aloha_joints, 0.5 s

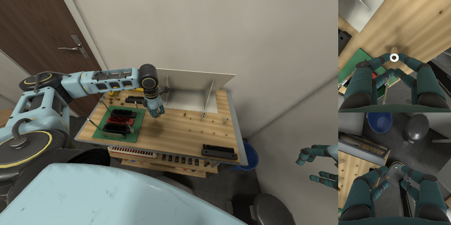R joints 89 92 -79 129 -84 97 0, 346 -350 233, 0 0 -100, -79 -61 0, 26, tips 18 -21 131, 19 21 131, -19 22 131, -19 -21 131. L joints 70 63 -77 123 79 -89 120, 401 222 138, 2 -1 -100, -48 -88 0, 12, tips 19 13 131, 19 -15 131, -19 -7 128, -19 7 128. Torso joints 679. Base. Head 23 54. Camera 120 28 609, 53 23 -81, 39 -92 0
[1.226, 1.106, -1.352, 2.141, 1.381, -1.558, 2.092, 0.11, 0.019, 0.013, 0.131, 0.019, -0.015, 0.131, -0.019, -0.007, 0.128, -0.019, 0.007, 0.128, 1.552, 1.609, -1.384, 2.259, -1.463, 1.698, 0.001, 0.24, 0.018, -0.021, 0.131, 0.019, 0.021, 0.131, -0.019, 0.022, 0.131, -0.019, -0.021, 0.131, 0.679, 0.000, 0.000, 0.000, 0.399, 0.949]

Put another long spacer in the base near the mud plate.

[1.203, 1.809, -1.263, 2.343, 1.594, -1.477, 2.026, 0.00, 0.019, 0.006, 0.129, 0.019, -0.002, 0.126, -0.019, -0.003, 0.127, -0.019, 0.003, 0.127, 1.551, 1.605, -1.384, 2.257, -1.465, 1.699, 0.002, 0.24, 0.019, -0.022, 0.131, 0.019, 0.021, 0.131, -0.019, 0.022, 0.131, -0.019, -0.021, 0.131, 0.679, 0.000, 0.000, 0.000, 0.398, 0.948]
